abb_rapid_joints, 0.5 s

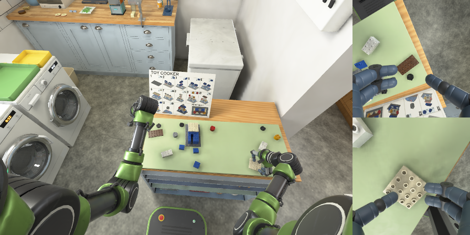R joints 40 -1 88 39 -75 105, 431 -424 28, 0 0 -100, -87 -49 0, 41, tips 0 -29 129, 12 29 130, -12 28 130. L joints -7 9 103 -36 -94 -120, 542 226 186, 0 0 -100, 49 87 0, 44, tips 0 31 129, 12 -30 130, -12 -30 131. Torso joints 818. Base. Camera 105 6 932, 56 5 -83, 9 -100 0
T_ROB_R: MoveAbsJ [39.6,-0.7,88.3,38.6,-75.0,104.7], vmax, fine, tool0;
T_ROB_R: g_MoveTo 40.9;
T_ROB_R: Set_thumb [0.0,-29.4,129.4];
T_ROB_R: Set_index [11.5,28.9,130.3];
T_ROB_R: Set_middle [-11.5,28.5,130.4];
T_ROB_L: MoveAbsJ [-7.4,9.3,102.8,-36.5,-93.8,-120.4], vmax, fine, tool0;
T_ROB_L: g_MoveTo 43.7;
T_ROB_L: Set_thumb [0.0,31.1,129.5];
T_ROB_L: Set_index [11.5,-29.6,130.4];
T_ROB_L: Set_middle [-11.5,-29.7,130.6];
Set_torso [818.2];
Set_base [0.0,0.0,0.0];

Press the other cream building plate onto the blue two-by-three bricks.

T_ROB_R: MoveAbsJ [39.6,-0.5,86.7,38.8,-73.9,103.7], vmax, fine, tool0;
T_ROB_R: g_MoveTo 41.0;
T_ROB_R: Set_thumb [0.0,-30.0,129.2];
T_ROB_R: Set_index [11.5,28.5,130.4];
T_ROB_R: Set_middle [-11.5,28.7,130.3];
T_ROB_L: g_MoveTo 44.0;
T_ROB_L: Set_thumb [0.0,31.3,129.5];
T_ROB_L: Set_index [11.5,-29.7,130.3];
T_ROB_L: Set_middle [-11.5,-29.6,130.4];
Set_base [-0.1,0.0,0.0];
